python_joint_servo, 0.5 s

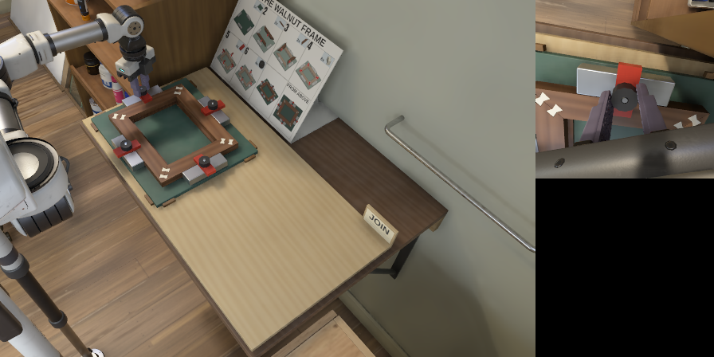R joints -92 97 93 90 84 87 68, 616 412 76, -1 0 -100, 91 42 0, 28. Torso joints 687. Base. Camera 260 -658 1028, 39 49 -78, 82 -58 5
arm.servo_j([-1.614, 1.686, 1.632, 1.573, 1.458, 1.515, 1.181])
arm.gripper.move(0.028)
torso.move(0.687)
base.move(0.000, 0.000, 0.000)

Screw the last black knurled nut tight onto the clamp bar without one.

arm.servo_j([-1.618, 1.660, 1.606, 1.578, 1.488, 1.535, 2.362])
arm.gripper.move(0.000)
